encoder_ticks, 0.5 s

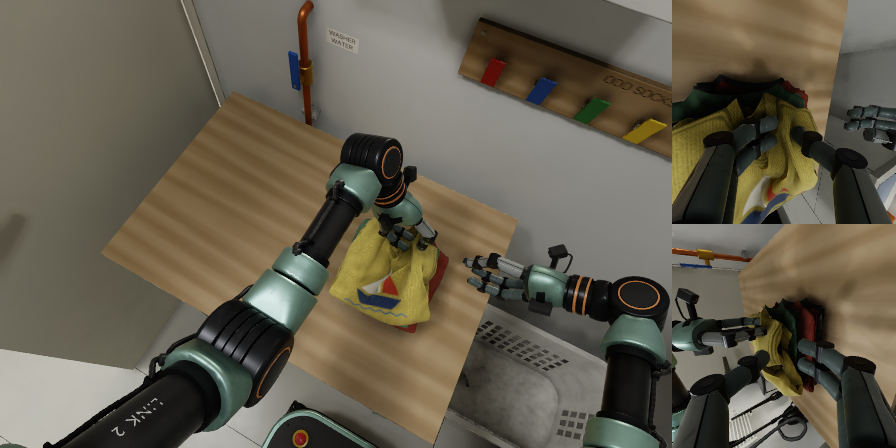R joints 35 -1 47 58 -86 84, 590 -34 919, 0 85 -53, 0 -53 -85, 30, tips 0 -24 146, 12 23 146, -12 23 147. L joints 33 -5 62 24 -93 94, 594 88 901, 1 -47 -88, 0 -88 47, 14, tips 0 16 146, 12 -15 147, -12 -15 147. Torso joints 811. Base. Camera 275 97 1608, 36 18 -91, 48 -88 2
2449,2042,2586,2706,1071,2999,30,0,-24,146,12,23,146,-12,23,147,2429,1995,2752,2320,990,3121,14,0,16,146,12,-15,147,-12,-15,147,811,0,0,2048

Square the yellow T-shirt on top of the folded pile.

2448,2042,2586,2706,1071,2999,30,0,-24,146,12,23,146,-12,23,147,2427,1999,2756,2324,986,3120,24,0,21,146,12,-19,147,-12,-19,147,811,0,0,2048
